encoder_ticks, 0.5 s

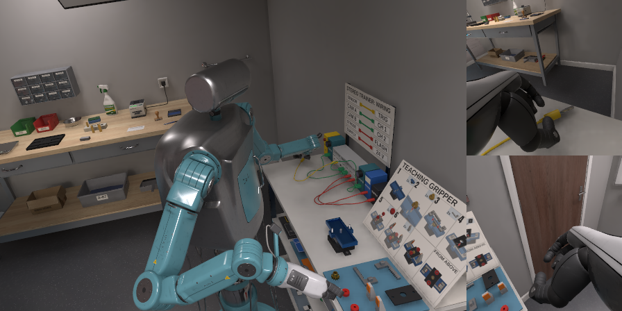R joints -19 42 34 134 56 -64 60, 399 -360 263, 39 60 -70, 84 -54 0, 12, tips 17 28 106, 18 66 108, 6 43 74. L joints 5 30 31 71 -22 -92 138, 220 710 23, 14 48 -86, 96 -28 0, 12, tips 17 -28 106, 17 -66 107, 6 -43 74. Torso joints 420. Base. Camera 425 -960 933, -30 84 -45, 95 28 -13
1830,2522,2431,3572,2688,1325,2727,12,17,28,106,18,66,108,6,43,74,2100,2388,2397,2855,1802,996,3619,12,17,-28,106,17,-66,107,6,-43,74,420,0,0,2048

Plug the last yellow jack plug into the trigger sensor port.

1830,2522,2431,3572,2687,1325,2727,12,17,27,106,18,66,108,6,44,74,2122,2391,2389,2764,1794,1065,3647,12,17,-28,106,17,-66,107,6,-43,74,420,0,0,2048
